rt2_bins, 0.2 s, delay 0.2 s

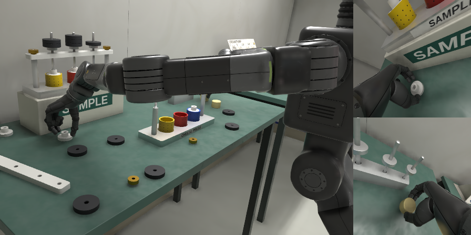R 611 -369 888, 0 0 -100, 92 -40 0, 37, tips 15 19 124, 24 71 125, 7 71 125, -10 43 56, -22 41 51. L 665 379 878, 0 -1 -100, -91 -41 0, 41, tips 15 -19 125, 24 -75 125, 6 -75 125, -10 -40 66, -21 -39 60. Base. Camera -121 855 1272, 55 -76 -35, -78 -61 9

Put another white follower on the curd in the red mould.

0 125 129 156 128 128 128 195 128 128 128 128 128 128 128 128 128 128 128 128 128 128 128 128 128 128 128 128 128 187 128 125 128 128 131 128 128 131 128 128 128 128 128 128 128 128 128 128
